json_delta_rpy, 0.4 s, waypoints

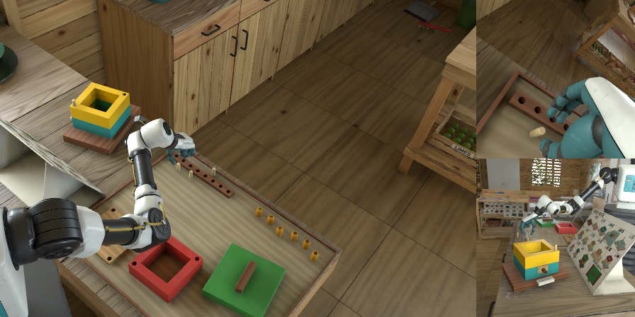R 468 -580 79, 0 0 -100, 47 -88 0, 28, tips 15 25 124, 23 68 125, 6 68 125, -10 40 66, -22 39 60. Base. Camera -624 -246 1288, 62 -32 -72, -36 -93 10

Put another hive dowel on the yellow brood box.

{"arm": {"position": {"x": 1.2, "y": -2.5, "z": -34.9}, "rotation": {"roll": 0.0, "pitch": 0.0, "yaw": -0.5}, "grip": 0.30, "thumb": {"thumb_x": 0.0, "thumb_y": -0.2, "thumb_z": 0.0}, "index": {"index_x": 0.0, "index_y": -0.1, "index_z": 0.0}, "little": {"little_x": 0.2, "little_y": 0.0, "little_z": 0.1}}, "base": {"forward": 0.0, "left": 0.1, "turn_left": 0.0}}
